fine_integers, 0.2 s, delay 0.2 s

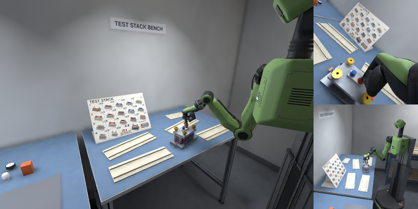R 444 -209 133, 2 0 -100, 97 -23 2, 0, tips 21 44 80, 17 47 124, 6 44 75, -10 40 66. Base. Camera 272 662 559, 39 -86 -32, -91 -42 1
44398,-20866,13293,24604,19370,184,0,2122,4416,8041,1739,4655,12410,585,4355,7456,-1024,3984,6589,0,0,0

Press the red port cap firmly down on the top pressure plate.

44276,-20891,11875,24661,19467,-2,0,2121,4406,8053,1746,4912,12495,584,4355,7446,-1026,3984,6579,1,0,2
